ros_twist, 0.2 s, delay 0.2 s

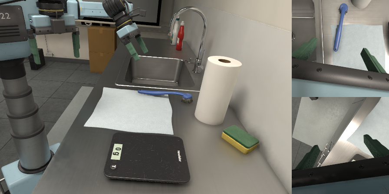R 417 65 1129, 0 0 -100, 0 100 0, 110. L 442 393 1095, 50 29 -82, 51 -86 0, 110. Camera 1020 -154 1332, -61 63 -48, 69 72 8

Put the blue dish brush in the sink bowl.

right_twist: {linear: {x: 0.001, y: 0.001, z: -0.113}, angular: {x: 0.00, y: 0.00, z: 0.00}}
right_gripper: {position: 0.110}
left_twist: {linear: {x: 0.000, y: 0.001, z: -0.110}, angular: {x: 0.00, y: 0.00, z: 0.00}}
left_gripper: {position: 0.110}
